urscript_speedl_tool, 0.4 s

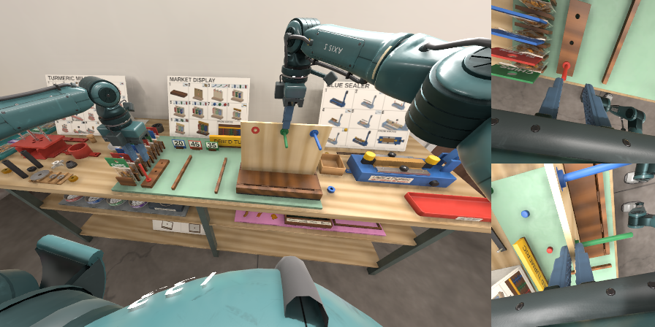R 123 241 450, 0 100 -1, -10 -1 -99, 8. L -349 343 415, -1 100 5, 100 1 -9, 30. Base. Head 14 42. Camera 487, 0 67 74, 100 0 0

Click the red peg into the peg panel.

speedl(in_tool([0.000, 0.000, 0.000, 0.00, 0.00, 0.00]), a=5) # right
rq_move(255) # right
speedl(in_tool([0.000, -0.031, 0.004, -0.04, -0.08, 0.01]), a=5) # left
rq_move(186) # left
set_base([0.000, 0.000, 0.000])
set_head([0.00, 0.00])
